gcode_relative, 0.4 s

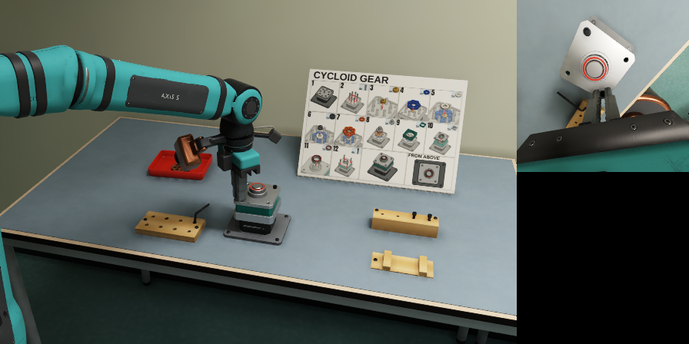R 512 -354 110, 0 0 -100, -77 -63 0, 9. Camera -499 -557 749, 86 14 -49, 15 -99 -1

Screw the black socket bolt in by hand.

G91 G1 X-0.2 Y0.5 Z0.7 A0.0 B0.1 C-27.2 S0.0
